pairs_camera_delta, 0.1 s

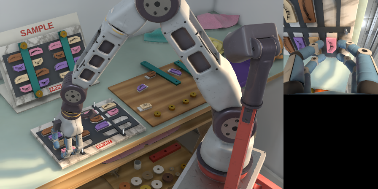R -247 172 1465, -21 76 61, 59 60 -54, 29, tips 18 -22 147, 18 22 147, -18 21 147, -18 -21 146. Base. Camera 1051, 5 -81 -59

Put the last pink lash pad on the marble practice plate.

position x=-3 y=-3 z=+5 rotation rx=+0.2 ry=+0.1 rz=+0.1 grip=-1 thumb thumb_x=+0 thumb_y=+0 thumb_z=+0 index index_x=+0 index_y=+0 index_z=+0 middle middle_x=+0 middle_y=+1 middle_z=+0 ring ring_x=+0 ring_y=+0 ring_z=+0 | base forward=+0 left=+0 turn_left=+0.0
